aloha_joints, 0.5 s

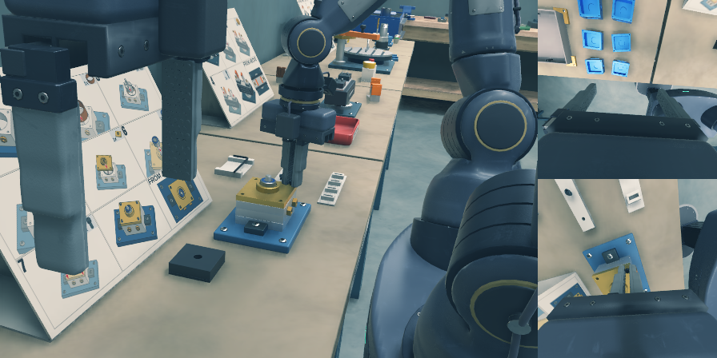R joints -9 13 -4 126 -26 45 128, 340 -204 76, 1 2 -100, -97 25 0, 7. L joints -9 -11 -19 97 -23 90 -11, 303 385 284, 0 0 -100, 0 -100 0, 110. Torso joints 530. Base. Camera 167 625 402, 23 -90 -36, -96 -27 7
[-0.152, -0.193, -0.340, 1.694, -0.408, 1.563, -0.195, 1.00, -0.162, 0.223, -0.071, 2.202, -0.447, 0.793, 2.238, 0.07, 0.530, 0.000, 0.000, 0.000]

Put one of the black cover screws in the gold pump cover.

[-0.152, -0.193, -0.340, 1.694, -0.408, 1.563, -0.194, 1.00, -0.248, 0.220, -0.158, 2.211, -0.435, 0.773, 2.813, 0.20, 0.530, 0.000, 0.000, 0.000]
